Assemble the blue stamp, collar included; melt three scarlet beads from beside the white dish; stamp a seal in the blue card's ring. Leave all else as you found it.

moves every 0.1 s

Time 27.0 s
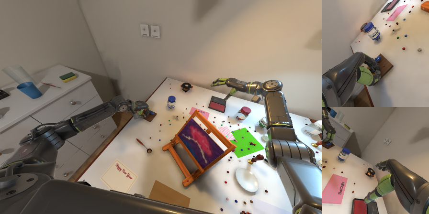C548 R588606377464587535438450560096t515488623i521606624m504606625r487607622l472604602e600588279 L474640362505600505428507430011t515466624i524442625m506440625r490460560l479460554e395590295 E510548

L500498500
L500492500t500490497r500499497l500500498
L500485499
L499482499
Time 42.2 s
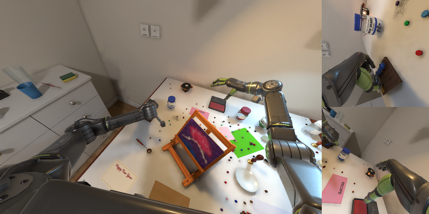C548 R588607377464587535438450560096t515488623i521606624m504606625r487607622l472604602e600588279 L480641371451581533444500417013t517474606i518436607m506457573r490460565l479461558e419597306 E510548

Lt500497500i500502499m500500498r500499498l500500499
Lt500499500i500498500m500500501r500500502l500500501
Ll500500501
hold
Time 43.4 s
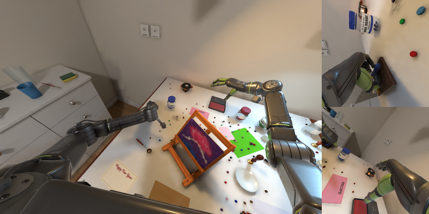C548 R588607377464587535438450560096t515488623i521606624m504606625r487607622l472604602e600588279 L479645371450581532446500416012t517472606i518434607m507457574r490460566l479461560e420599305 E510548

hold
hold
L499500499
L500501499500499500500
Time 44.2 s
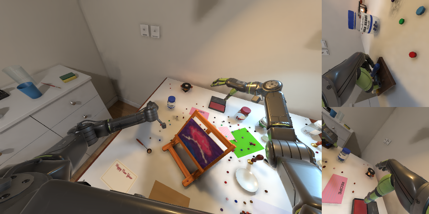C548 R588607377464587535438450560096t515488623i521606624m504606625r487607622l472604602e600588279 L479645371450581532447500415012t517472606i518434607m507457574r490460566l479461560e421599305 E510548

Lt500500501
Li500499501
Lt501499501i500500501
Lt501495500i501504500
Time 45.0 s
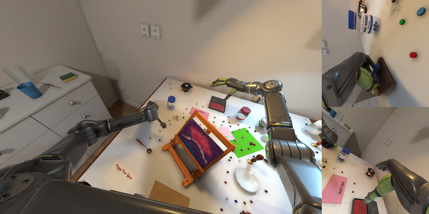C548 R588607377464587535438450560096t515488623i521606624m504606625r487607622l472604602e599588279 L480645371450581531447500415005t518467606i518439607m507457574r490460566l479461560e421599305 E510548

Lt500504500i500504500
Lt500501499i500501499r500500499
Lt501498498i501503498m500500498r500500498l500499498
Lt501493497i501505497m500500497r500500497l501500497
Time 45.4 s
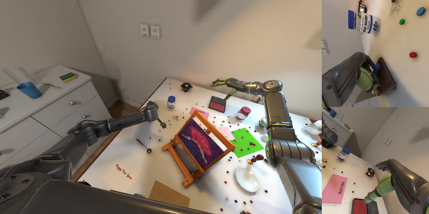C548 R588607377464587535438450560096t515488623i521606624m504606625r487607622l472604602e599588279 L479645371450581531447500415005t518468605i518441607m507457574r490460566l479461559e421599305 E510548

Lm500500497r500500497
Li501506498m500500497r500500497l501500497
Lt500495499m500500497r500500497
Lm500500497r500500497l500500498
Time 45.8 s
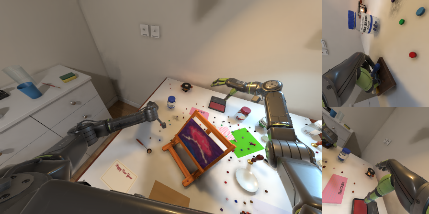C548 R588607377464587535438450560096t515488623i521606624m504606625r487607622l472604602e600588279 L480645371450581531447500415003t518466605i519441607m507457569r490460561l479461555e421599305 E510548

L499499499m500500497r500500497l500500498
L498497499t500494498i501507497m500500497l500500498
L498494500m500500497r500499497l500499498
L499491500t500495498i501506497m500500497l500499498
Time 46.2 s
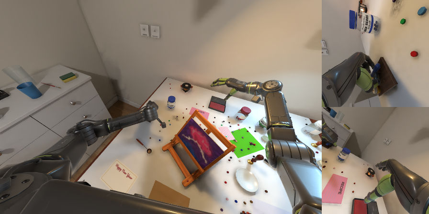C548 R588607377464587535438450560096t515488623i521606624m504606625r487607622l472604602e600588279 L479644371450581531447499415002t518466606i518441607m507457566r490460559l479460553e420599305 E510548

L500492499t500498499i501504498m500499498
L500495499i500503499r500498499l500499499
Lm500499501r499498500l500499501
hold
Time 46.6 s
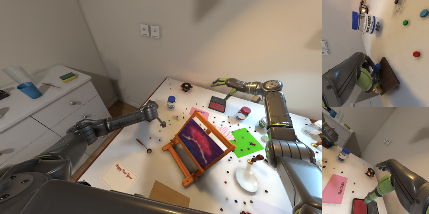C548 R588607377464587535438450560096t515488623i521606624m504606625r487607622l472604602e600588279 L479642371450581531447500415003t518466606i518441608m507455564r490458557l478459552e420599306 E510548

Li501504498r500500501
L499493500500500498500
L498484499498500496500
L496479499495499491500
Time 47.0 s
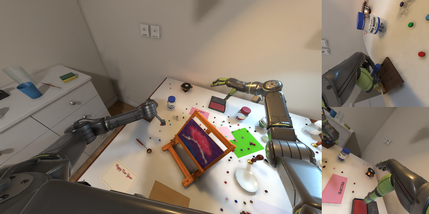C548 R588607377464587535438450560096t515488623i521606624m504606625r487607622l472604602e600588279 L479638370454584529447500415003t518466606i519441608m507455565r490458558l478459553e419598306 E510548

L494481498491498483500
L492483498488498478500
L491484498487498477500
L491484498487498477500m500501501
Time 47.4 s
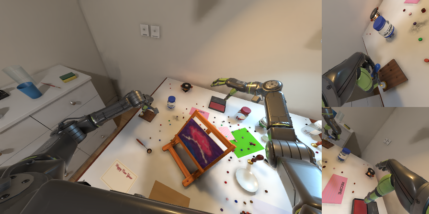C548 R588607377464587535438450560096t515488623i521606624m504606625r487607622l472604602e600588279 L477632369482598511450501413003t518466606i519441608m507455565r490458558l478459553e410594304 E510548

L491485498487498476500e478491492
L492487498487498476500
L492488497487498476500
L491492497488498476500m500499499
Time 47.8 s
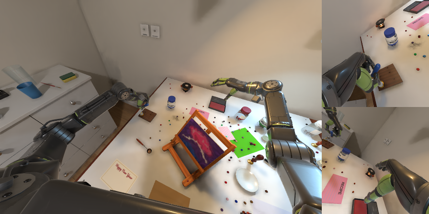C548 R588606377464587535438450560096t515488623i521606624m504606625r487607622l472604602e600588279 L475626368517598491453500412003t518466606i519441608m507456566r490458558l478459553e402591300 E510548

L491496497488498475500
L492499496488498475500
L492501496488498475500
L492502496489498476500
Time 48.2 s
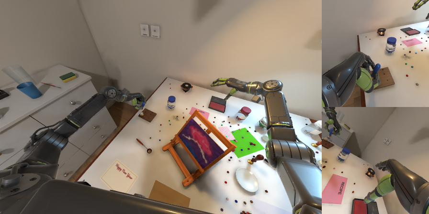C548 R589606377464587535438450560096t515488623i521606624m504606625r487607622l472604602e600588279 L473625367551582476456501410003t518466606i519441608m507455565r490458558l478459553e397593294 E510548

L493503496490498477500m500500501
L494504496491498480500
L496504496492499484500
L497504497495499489500
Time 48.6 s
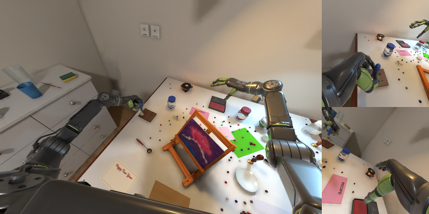C548 R589606377464587535438450560096t515488623i521606624m504606625r487607622l472604602e600588279 L471626365572562468459501409003t518466606i519441608m507455566r490458558l478459553e398599289 E510548

L499506498497499493500
L500506498
hold
hold
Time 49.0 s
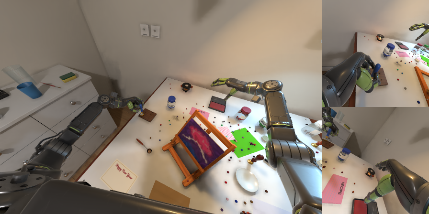C548 R589606377464587535438450560096t515488623i521606624m504606625r487607622l472604602e600588279 L471628365575558468460501408003t518466606i519441608m507455566r490458558l478459553e399601288 E510548

hold
hold
hold
L500498499
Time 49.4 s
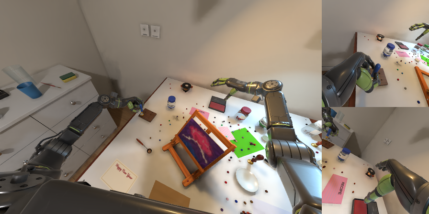C548 R589606377464587535438450560096t515488623i521606624m504606625r487607622l472604602e600588279 L471628365574558468460500408003t518466606i519441608m507455566r490458558l478459553e399601288 E510548

hold
hold
hold
L499499499
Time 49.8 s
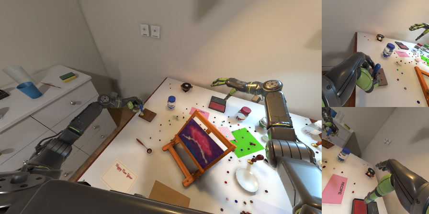C548 R589606377464587535438450560096t515488623i521606624m504606625r487607622l472604602e600588279 L471628365574558468460501408003t518466606i519441608m507455566r490458558l478459553e399601288 E510548

L498500499
L497501499
L498501499
L499501499
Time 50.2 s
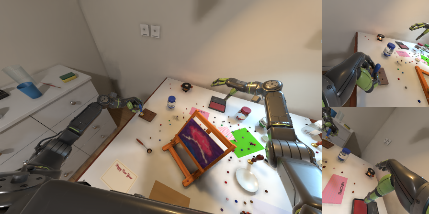C548 R589606377464587535438450560096t515488623i521606624m504606625r487607622l472604602e600588279 L470629365574558468460501408003t518466606i519441608m507455566r490458558l478459553e399601288 E510548

hold
L500499499
hold
hold
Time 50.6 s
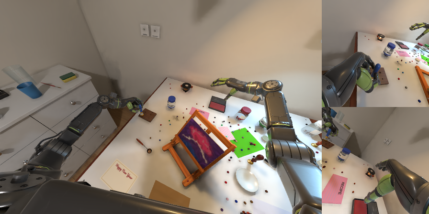C548 R589606377464587535438450560096t515488623i521606624m504606625r487607622l472604602e600588279 L470629365574558468460500408003t518466606i519441608m507455566r490458558l478459553e399601288 E510548

L500499499t500499500r500500501l501501501
L500500499
hold
L500501499
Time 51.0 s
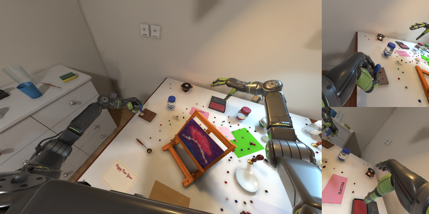C548 R589606377464587535438450560096t515488623i521606624m504606625r487607622l472604602e600588279 L470630365574558468460501408004t518467607i519442608m507455566r490458559l479460554e399601287 E510548

L500501499
L500501499
L500501499
hold
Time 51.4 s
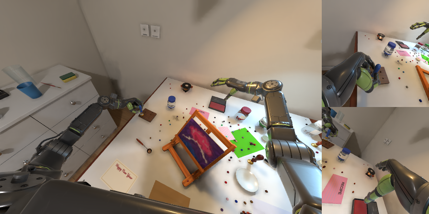C548 R589606377464587535438450560096t515488623i521606624m504606625r487607622l472604602e600588279 L470631365574558468460501408004t518467607i519442608m507455566r490458559l479460554e400602287 E510548

L500500499
L500500499
L500500499
hold
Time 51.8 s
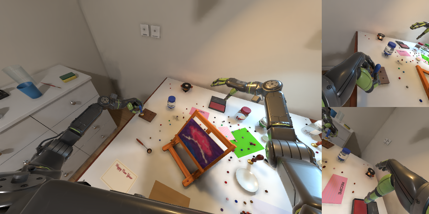C548 R589606377464587535438450560096t515488623i521606624m504606625r487607622l472604602e600588279 L470631365574558468460501408004t518467607i519442608m507455566r490458559l479460554e400602287 E510548

L500500499
hold
hold
Li500502499
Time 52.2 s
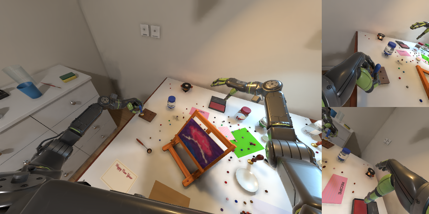C548 R589606377464587535438450560096t515488623i521606624m504606625r487607622l472604602e600588279 L470631365574558468460501408004t518467607i519442607m507455566r490458559l479460554e400602287 E510548

Lt499500500i500500501
Lt500502500i500498500
Lt500505500i500496500
Lt499511500i499489499m500501502r500501502l500500501
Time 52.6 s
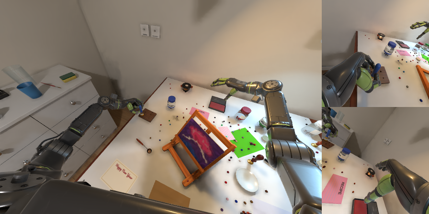C548 R589606377464587535438450560096t515488623i521606624m504606625r487607622l472604602e600588279 L470631365574558468460500408009t518470606i518439608m507455566r490458559l479460554e400602287 E510548

L500499499t499511501i498487499m500501505r500500502l500501502
Lt499507501i498491500m500500506r500500502l500502503
Lt500502499m500500505r500500502l501502503
Lt500500499m500500503
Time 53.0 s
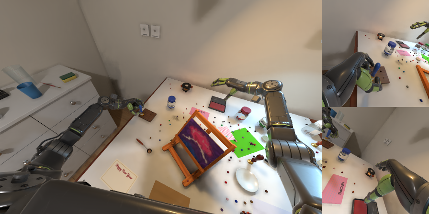C548 R588606377464587535438450560096t515488623i521606624m504606625r487607622l472604602e600588279 L470631365574558468460500408022t517479607i517428607m507456572r490459562l479461557e400602287 E510548

Lm500500502r500500502l500500502
L500498499r499500502
L500496499
L500494499501498503500r500500502l500499501
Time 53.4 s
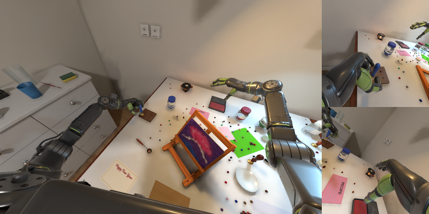C548 R589606377464587535438450560096t515488623i521606624m504606625r487607622l472604602e600588279 L470631365574559468460500408022t517479606i517428608m507456574r490459564l478461559e400602287 E510548

L500492499503495509500
L501490498505491516500r500501501
L501486498507488521500r500501501
L501484498507486524500
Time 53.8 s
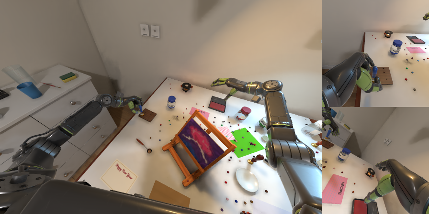C548 R589606377464587535438450560096t515488623i521606624m504606625r487607622l472604602e600588279 L470627365560578483473500404022t517479606i517428608m507456574r490460566l478461559e393595286 E510548

L502483498506485526500
L502483499504484527500
L502483500503483528500
L502483500501484527500
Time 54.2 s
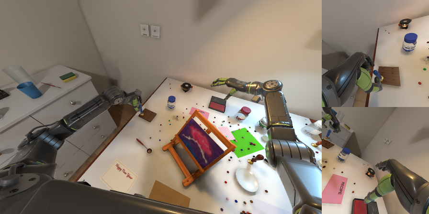C548 R589606377464587535438450560096t515488623i521606624m504606625r487607622l472604602e600588279 L469622365531595498494500400022t517479606i517428608m507456574r490460566l478461559e395591293 E510548

L502484499500486524500
L501488498499489519500
L500493498498493513500
L500496499498496508500
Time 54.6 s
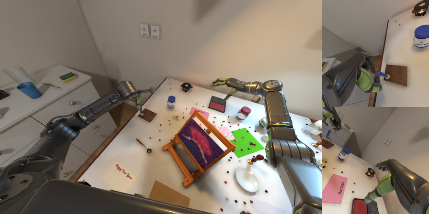C548 R588606377464587535438450560096t515488623i521606624m504606625r487607622l472604602e600588279 L468617365502600500511500401022t517479606i517428608m507456574r490460566l478461559e405590303 E510548

hold
hold
hold
hold
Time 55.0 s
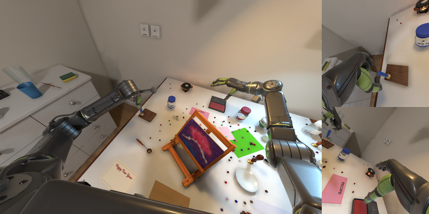C548 R588606377464587535438450560096t515488623i521606624m504606625r487607622l472604602e600588279 L469617365500600500512500401022t517479606i517428608m507456574r490460566l478461559e407590305 E510548

Lt500502504i500497505m499501504
Lt501509512i501487514m499497520
Lt502521517i501475517m498480541
Lt499529513i506475512m500447546
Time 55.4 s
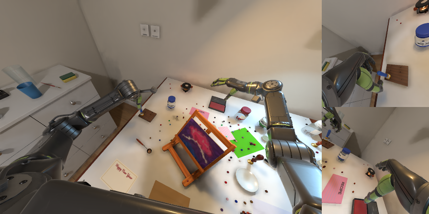C548 R588606377464587535438450560096t515488623i521606624m504606625r487607622l472604602e600588279 L469617365500600500512499401050t518493621i517407625m505448605r490460566l478461559e407590305 E510548

Lt499523506i506482503m500446531
Lt498512500i506491499m502458511
Lt498505499m501480500
hold
